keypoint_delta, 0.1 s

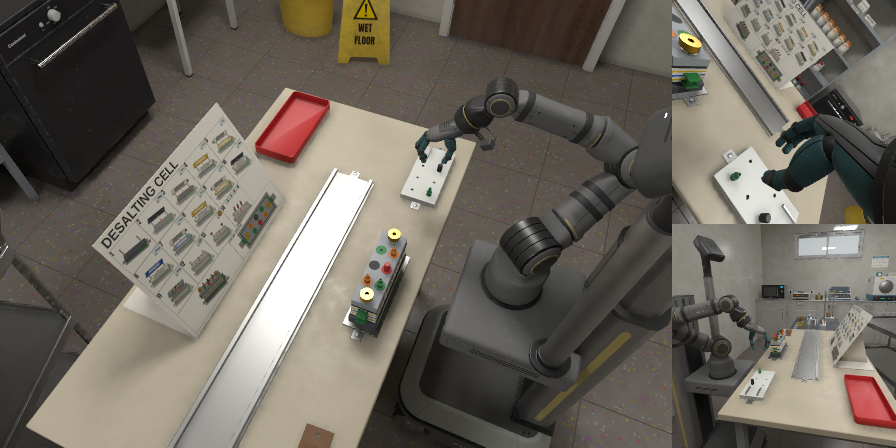R 227 889 850, -1 100 0, -98 -1 21, 34, tips 12 16 104, 20 62 105, 6 62 105. Base. Camera 1033, 0 80 60, 100 0 0

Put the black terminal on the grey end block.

R528518552500499494504499509t500500500i500500500m500500500 B500500500
